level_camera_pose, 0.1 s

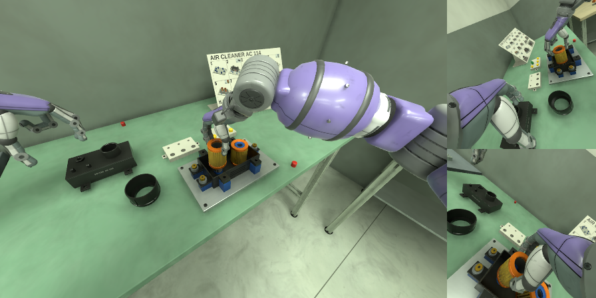R -20 291 349, 1 100 0, -63 0 78, 49, tips 15 13 124, 24 76 125, 6 77 125, -10 42 56. L -351 215 254, 0 100 0, -43 0 -90, 75, tips 15 -2 124, 24 -91 125, 6 -92 126, -10 -40 66. Base. Head 0 41. Camera 1267, 0 66 75, 100 0 0
R495573337501600500437500578049t500500500i500500500m500500500r500500500 L412554313500600500457500410075t500500500i500500500m500500500r500500500 B500500500 E500500

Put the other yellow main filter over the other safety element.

R495580337500600500437500578034t501518497i499490498m500490497r500499500 Lr499500500
